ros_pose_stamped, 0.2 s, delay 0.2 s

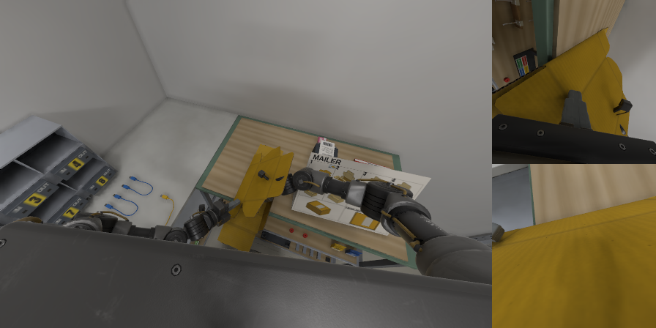R 466 -1 27, 14 56 -82, 97 -25 0, 80. L 386 82 70, 70 -62 -37, 39 -10 91, 0. Base. Head 7 56. Camera 117 8 788, 56 7 -83, 12 -99 0
right_pose: {position: {x: 0.4663, y: -0.0006, z: 0.0271}, orientation: {x: -0.752, y: -0.585, z: -0.240, w: 0.186}}
right_gripper: {position: 0.0800}
left_pose: {position: {x: 0.3859, y: 0.0818, z: 0.0700}, orientation: {x: 0.720, y: 0.408, z: 0.183, w: 0.531}}
left_gripper: {position: 0.0000}
base: {forward: 0.0000, left: 0.0000, turn_left: 0.000}
head: {pan: 0.120, tilt: 0.978}

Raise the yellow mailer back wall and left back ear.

right_pose: {position: {x: 0.4658, y: -0.0010, z: 0.0162}, orientation: {x: -0.756, y: -0.584, z: -0.233, w: 0.182}}
right_gripper: {position: 0.0799}
left_pose: {position: {x: 0.3893, y: 0.0937, z: 0.0724}, orientation: {x: 0.705, y: 0.352, z: 0.202, w: 0.582}}
head: {pan: 0.118, tilt: 0.976}
